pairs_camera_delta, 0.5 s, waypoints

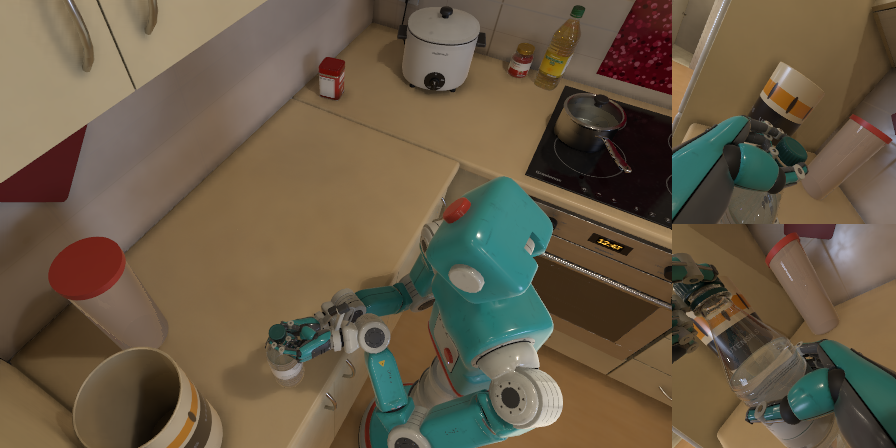R -100 251 841, -37 74 -57, -93 -29 22, 58, tips 10 -2 82, 14 65 83, 3 65 83, -8 65 81, -18 68 68. L -99 192 763, -88 -37 29, 47 -70 54, 15, tips 10 -16 82, 10 -53 83, 4 -29 49, -6 -27 43, -14 -26 39. Camera 933, 0 -61 -79

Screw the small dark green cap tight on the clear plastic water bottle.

R: position x=+0 y=+1 z=+0 rotation rx=-0.1 ry=-6.6 rz=-8.6 grip=-15 thumb thumb_x=+3 thumb_y=+52 thumb_z=-15 index index_x=+0 index_y=-31 index_z=-1 middle middle_x=+0 middle_y=-21 middle_z=-3 ring ring_x=+0 ring_y=-11 ring_z=+1 little little_x=+0 little_y=+1 little_z=+0 | L: position x=-1 y=+1 z=+1 rotation rx=-0.2 ry=+12.4 rz=+15.8 grip=-15 thumb thumb_x=+6 thumb_y=-41 thumb_z=-29 index index_x=+8 index_y=+44 index_z=-34 middle middle_x=+0 middle_y=+0 middle_z=-3 ring ring_x=+0 ring_y=+0 ring_z=-3 little little_x=+1 little_y=+0 little_z=-4
